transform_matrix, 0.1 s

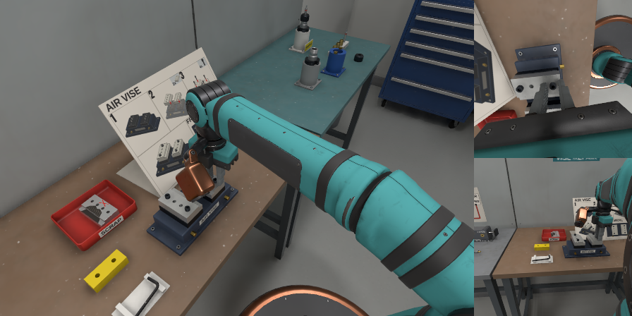R 393 -212 969, 0 0 -100, -99 15 0, 21. Camera 165 256 1525, 25 -69 -68, -94 -34 0
matrix: -0.153 -0.988 0.004 0.393 -0.988 0.153 0.001 -0.212 -0.002 -0.004 -1.000 0.969; gripper: 0.021

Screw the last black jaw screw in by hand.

matrix: 0.211 -0.977 -0.005 0.393 -0.977 -0.211 -0.001 -0.212 0.000 0.005 -1.000 0.969; gripper: 0.000
